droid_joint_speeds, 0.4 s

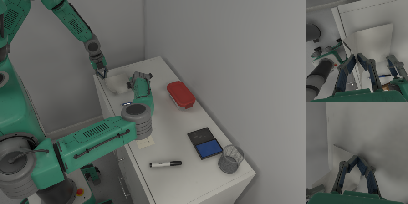R joints 85 3 73 65 -68 -33 61, 592 130 834, 13 65 -75, -15 -73 -66, 0. L joints 141 -4 7 116 -4 -18 -87, 469 225 896, 11 -2 -99, 98 -15 11, 3. Torso joints 291. Base. Camera 161 -704 1709, 38 56 -73, 83 -56 1

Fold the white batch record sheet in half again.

[0.00, 0.00, 0.00, 0.00, 0.00, 0.00, 0.00, 1.00, -0.27, -0.05, -0.03, -0.73, 0.10, -1.11, -0.09, 1.00, -0.002, 0.000, 0.000, 0.000]
